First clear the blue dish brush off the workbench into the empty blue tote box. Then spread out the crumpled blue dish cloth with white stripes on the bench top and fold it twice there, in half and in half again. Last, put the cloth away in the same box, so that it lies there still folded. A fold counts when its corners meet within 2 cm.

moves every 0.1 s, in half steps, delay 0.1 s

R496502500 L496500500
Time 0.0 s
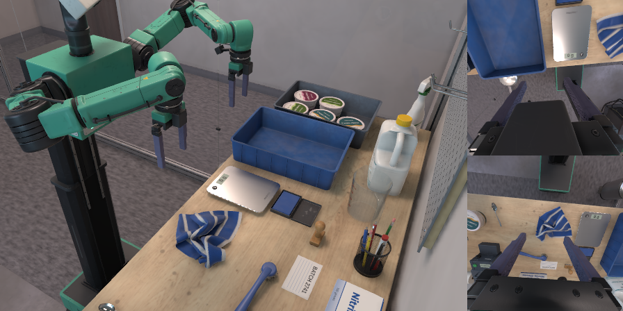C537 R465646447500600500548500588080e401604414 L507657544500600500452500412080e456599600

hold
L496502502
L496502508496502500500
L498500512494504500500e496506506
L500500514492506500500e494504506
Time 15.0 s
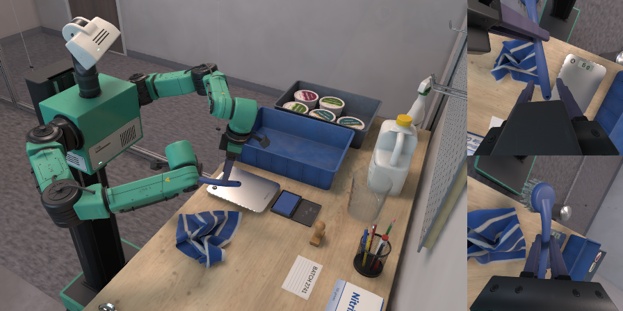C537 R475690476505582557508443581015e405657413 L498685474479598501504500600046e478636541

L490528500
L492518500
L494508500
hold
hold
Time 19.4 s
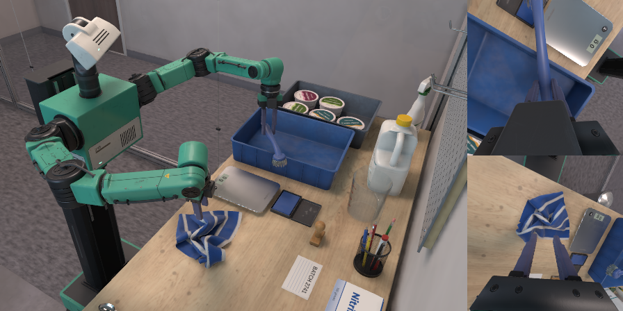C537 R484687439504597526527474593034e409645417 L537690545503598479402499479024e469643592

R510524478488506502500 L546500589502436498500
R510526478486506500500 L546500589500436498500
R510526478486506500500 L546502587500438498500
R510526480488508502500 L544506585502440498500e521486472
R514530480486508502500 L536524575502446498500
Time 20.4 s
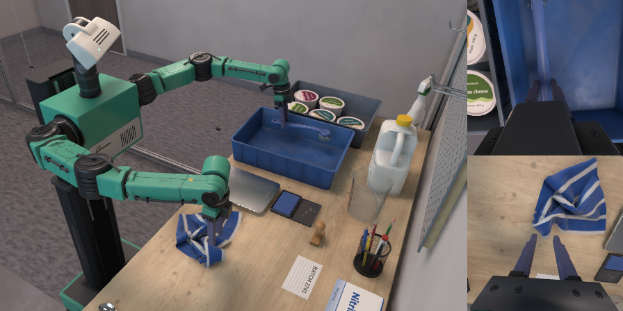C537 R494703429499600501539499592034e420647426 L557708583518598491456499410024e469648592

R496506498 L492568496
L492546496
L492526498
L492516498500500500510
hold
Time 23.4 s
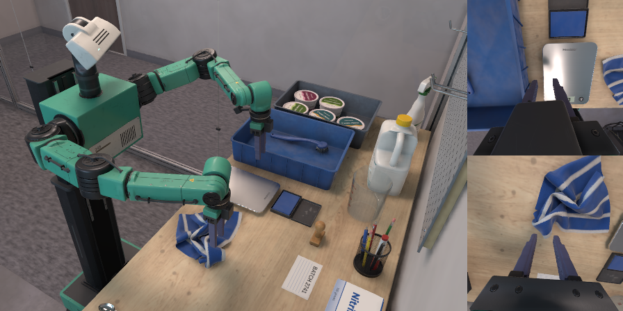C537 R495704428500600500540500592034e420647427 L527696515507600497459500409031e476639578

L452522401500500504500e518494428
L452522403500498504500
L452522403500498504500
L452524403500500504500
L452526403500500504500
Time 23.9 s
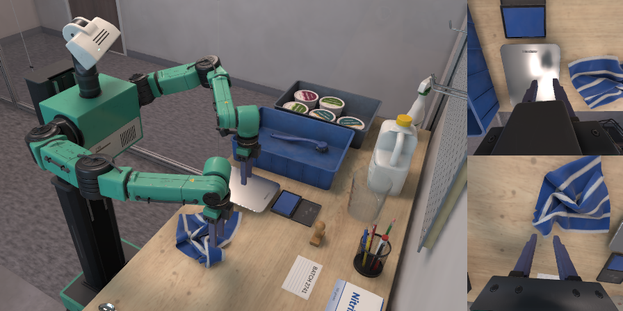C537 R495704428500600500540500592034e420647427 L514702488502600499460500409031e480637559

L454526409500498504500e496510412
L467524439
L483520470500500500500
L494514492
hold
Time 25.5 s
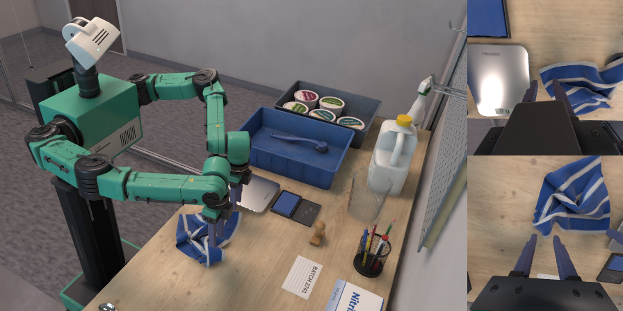C537 R494704428500600500540500592034e420647426 L508713471499600500465500407031e480641540

L510556496498488498497
L502544498
L496532500
R492500500 L496518500
L496512502500500500497
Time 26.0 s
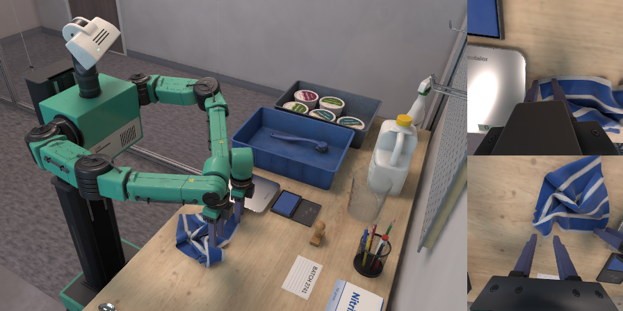C537 R494704428500600500540500592034e420647426 L511724470500600499471499404027e480648537

hold
L496512500502500502497
hold
L496512502500500500497
hold
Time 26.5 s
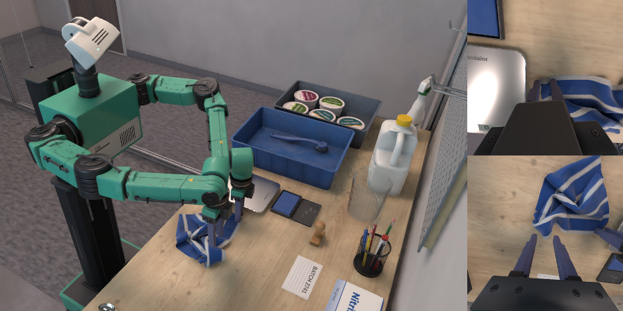C537 R494704428500600500540500592034e420647427 L511724470500600500471500404018e480649537

L496512502502500500497
hold
L496512502502500502497
hold
L496512502500500502497
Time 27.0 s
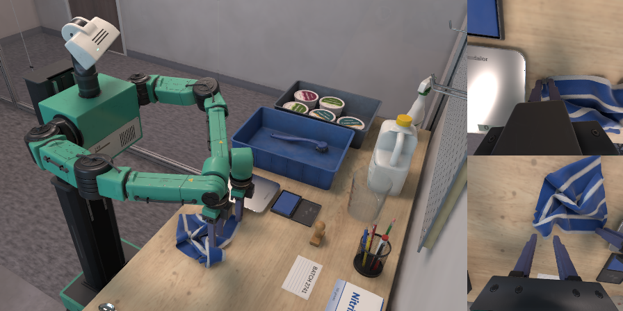C537 R494704428500600500540500592034e420647427 L511724470500600500471500404013e480649537

hold
L496512502502500500497
hold
hold
hold
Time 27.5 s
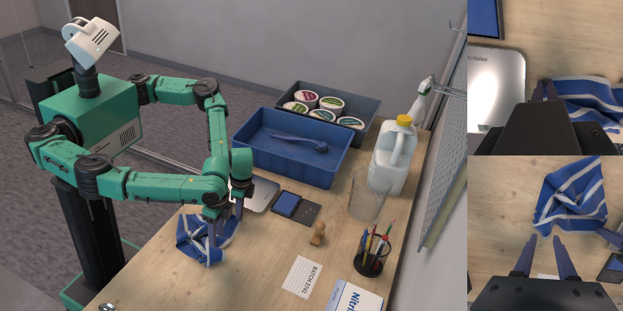C537 R494704428500600500540500592034e420647427 L511724470500600500471500404007e480649537

L492502506e498494500
L486488508500498500500
L478460514500494500497
L468434519500492500500
R492500500500500500500 L462426523500492500500
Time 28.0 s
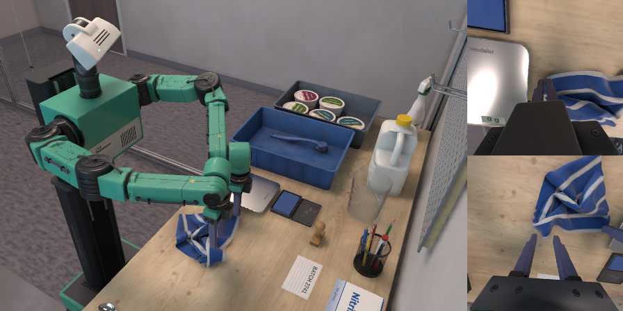C537 R495704428500600500540500592034e420647427 L508719472500600499474499403002e480645540

L460428523502492502500
R494502500 L460430523502492502500e493462526
L458432523502490502500
L455432525502490502500
L453432525500490500500
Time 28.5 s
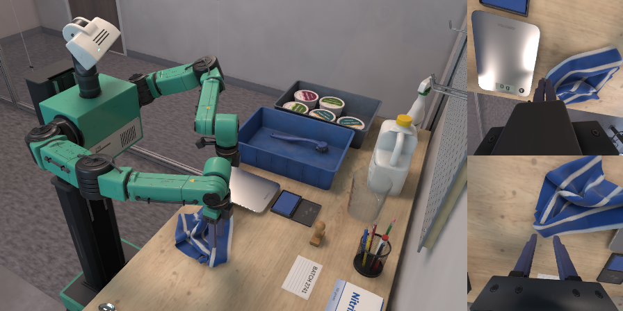C537 R494704428500600500540500592034e420647427 L498700479500600500482500402002e479634550

L453432525500490500500
L455434525502490502500
L454434523502492502500
L456436523502492502500e484472518
L466452519502492502500e486476512
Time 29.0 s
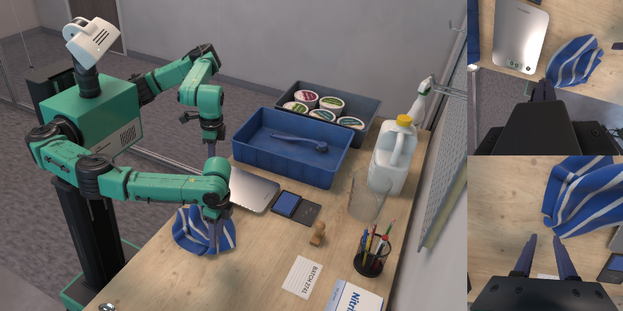C537 R494704428500600500540500592034e420647427 L488683485501600499490499401002e476627559

L476470511
L488486504
hold
hold
hold
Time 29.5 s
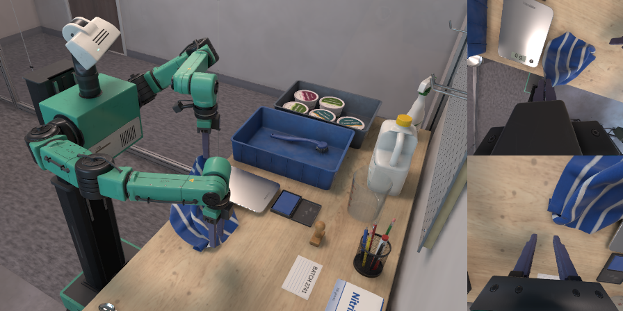C537 R494704428500600500540500592034e420647427 L484676488500600500493500400002e474623561

hold
hold
hold
R494502500 L496502498
hold
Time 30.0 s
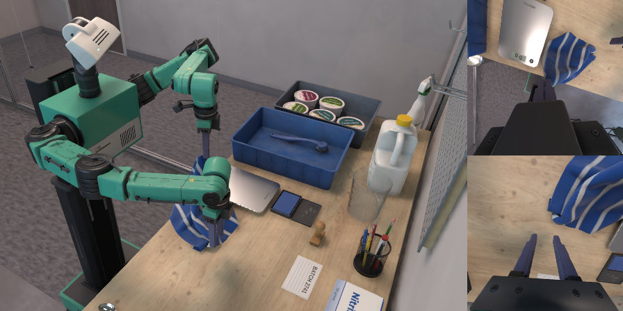C537 R494704428500600500540500592034e420647427 L483676488500600500493500400002e474623561

hold
hold
R486500492 L500490494498504496500
R474498483500502500500 L504476484498510492500
R453494465500506500500 L509450468496522484500
R437490449500508500500 L515428454493532476500
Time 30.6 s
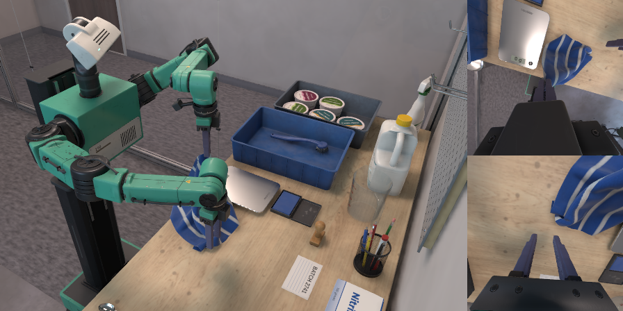C537 R491703426500600500541500591034e418647424 L485672485504600499488499401002e473622560

R429488441502508500500 L519420448493536474500
R429490441502506500500 L521422446493536474500
R433492447500506500500 L525428443491538472500e485480464
R439492453500508502500 L527434439487540474500e487486468
R445494461500506502500 L525444435484540478500e495498472
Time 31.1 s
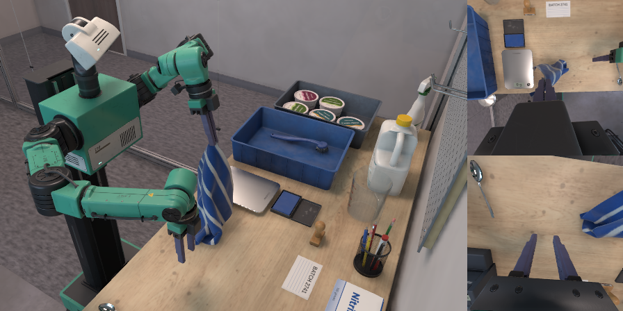C537 R474700411501600500547500588034e401646412 L491651470525596486454499411002e469616550

R451496465500506502500 L525452433482540480500e502506478
R455498469500506500500 L527460431480542482500e506510478
R459500473500504500500 L526464427480542482500e505514476
R459500473500504502500 L526466427480542482500e505516472
R459498473500506502500 L526466427480542482500e505518468
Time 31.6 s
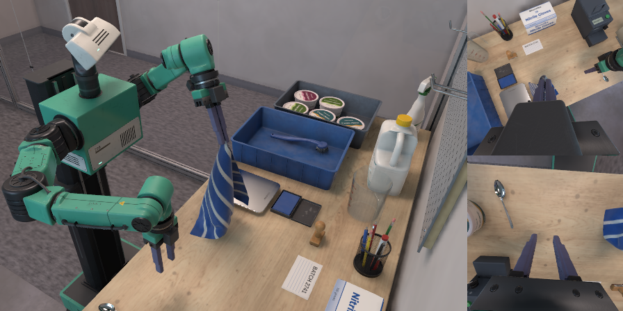C537 R462699403501600500551500586034e389646407 L499638452529587460424496436002e469616544

R459500473500506500500 L526466425480542482500e503518462
R461500475500504500500 L523468430480540482500
R470500481 L515476448484530486500
R482500488500502500500 L509486470490518492500
R490500496 L502494488
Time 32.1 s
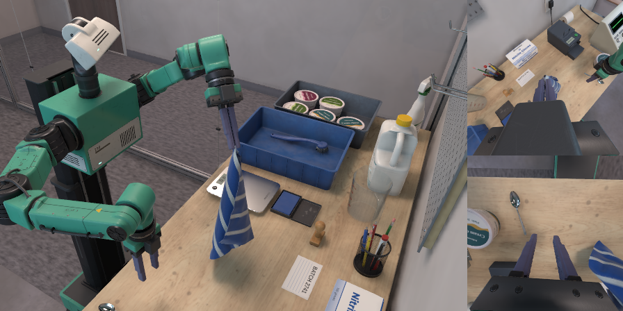C537 R454698396501600500554500584034e381646405 L505630435523576439406500465002e468620535

hold
hold
L496502500498500500500
hold
hold
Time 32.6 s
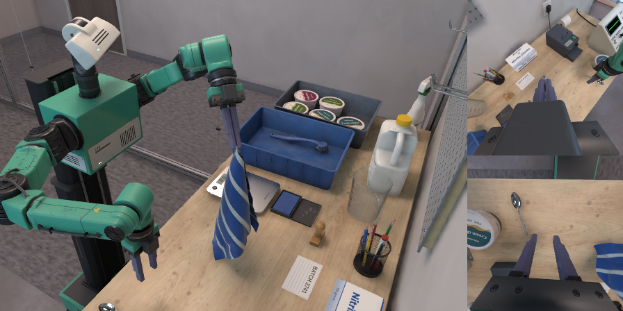C537 R453698396500600500555500584034e380646405 L506629434522575437406500467002e468620534

hold
R498502500 L492502500
L492504500
hold
hold
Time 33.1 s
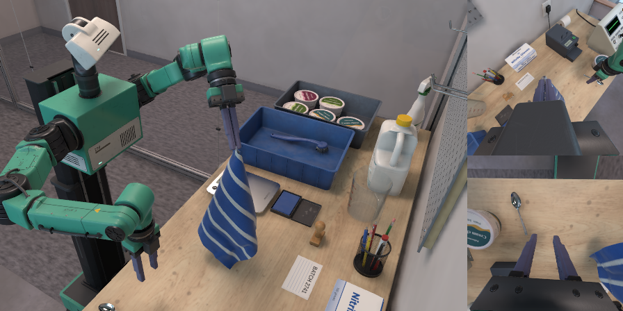C537 R453698396500600500555500584034e380646405 L505629434522574437406500467002e469620534

hold
hold
hold
hold
hold
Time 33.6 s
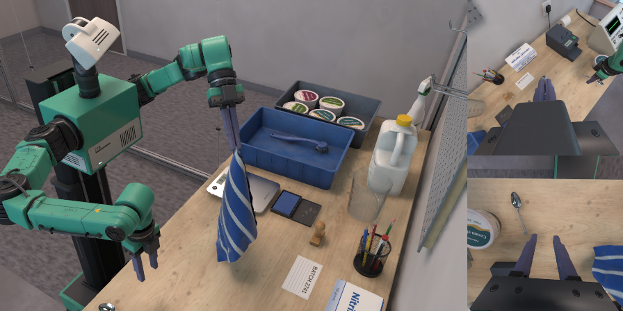C537 R453698396500600500555500584034e380646405 L506629434522574437406500467002e469620534

hold
hold
hold
hold
hold
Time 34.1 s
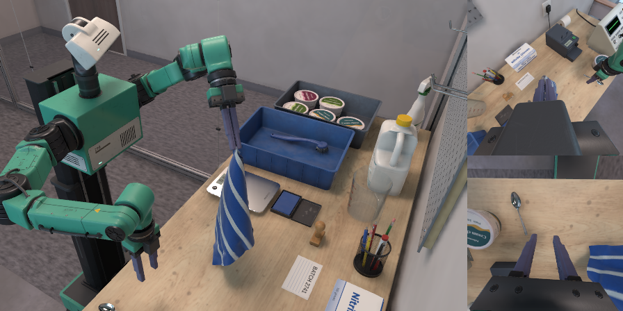C537 R453698396500600500555500584034e380646405 L506629434522574437406500467002e469620534

hold
hold
hold
hold
hold
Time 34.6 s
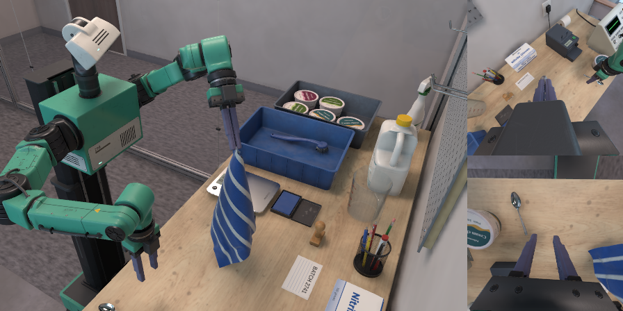C537 R453698396500600500555500584034e380646405 L506629434522574437406500467002e469620534

hold
hold
hold
hold
hold
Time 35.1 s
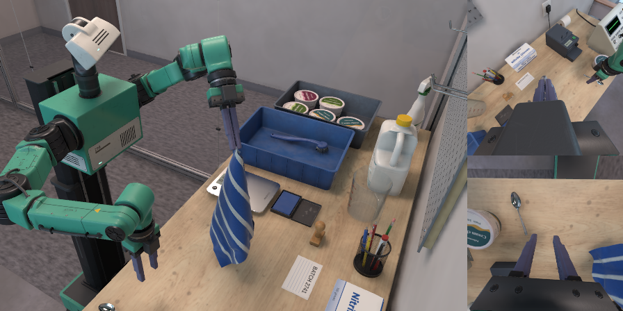C537 R453698396500600500555500584034e380646405 L506629434522574437406500467002e469620534

hold
hold
hold
hold
hold
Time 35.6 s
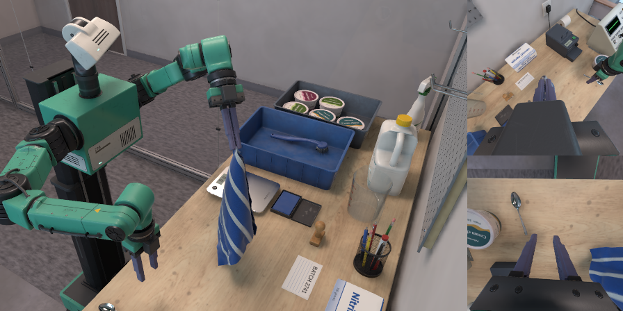C537 R453698396500600500555500584034e380646405 L506629434522574437406500467002e469620534

hold
hold
hold
hold
hold
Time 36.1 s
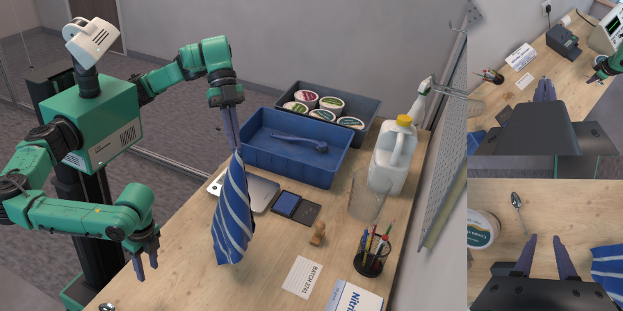C537 R453698396500600500555500584034e380646405 L506629434522574437406500467002e469620534

hold
hold
hold
hold
hold
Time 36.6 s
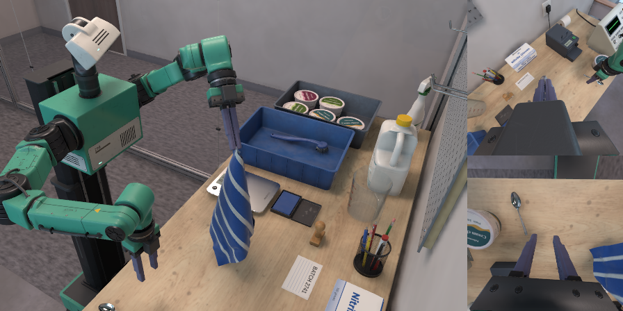C537 R453698396500600500555500584034e380646405 L506629434522574437406500467002e469620534

hold
hold
L496502500504506494500
L496504500506514486500
L494508500511526474500
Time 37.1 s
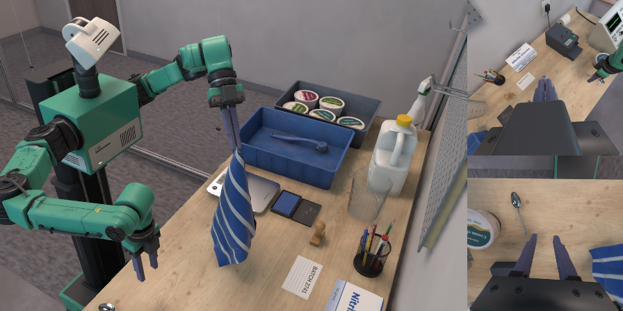C537 R453698396500600500555500584034e380646405 L506629434522575438405503470002e468620533

L496512500519536464500
L498512498521542458500
L498512498521542456500
L498512500521542456500
L496514500521542458500
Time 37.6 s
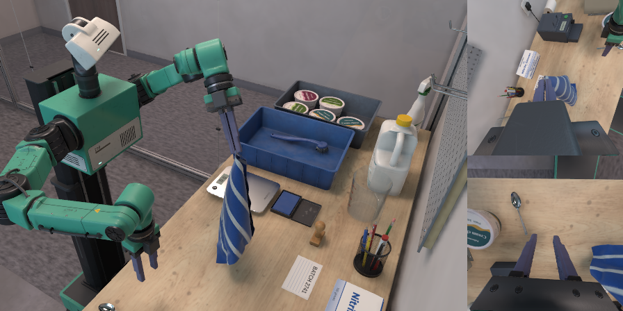C537 R453698396500600500555500584034e380646405 L506632434528576442408540507002e468621532

L496516500523544459500e498500494
L496518500525544461500
L494518500525546463500
L494522500527546465500
L494524502529546465500
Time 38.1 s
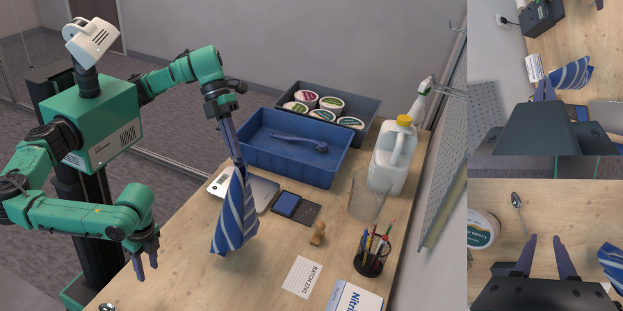C537 R453698396500600500555500584034e380646405 L506636434532577446441561552002e469621532

L492526502529546465500
L486528502527544467500
L484532506527542471500
L474548513528530485500e502506498
R498502500 L464564519526516499500e502506496
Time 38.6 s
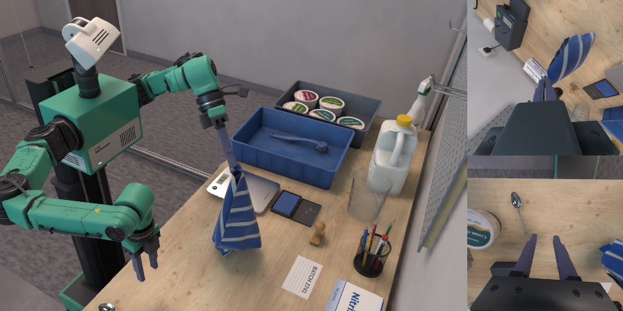C537 R453698396500600500555500584034e380646405 L504644435535581453486554583002e469623531

R500504500500504500500 L456570521524506505500
R502504500500508500500 L453568525522504510500
R506504500500514500500 L449562527518502512500
R510504500500518500500 L447558529516500512500
R512504500500520500500 L445558531516500514500
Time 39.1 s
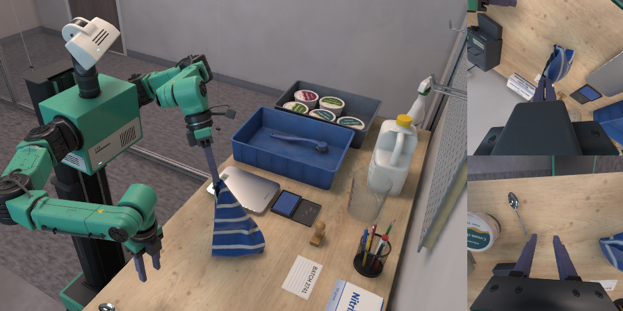C537 R455699396500600500560500580034e382646405 L494660441528590467489537592002e471625532

R512506500500520500500 L445558531518500514500e506510504
R512506502500522500500 L445556531518500514500e504508502
R514506502500522498500 L445556531516500514500e506512502
R516508504500520498500 L443554531516500514500
R518508508500520500500 L443552533514500514500
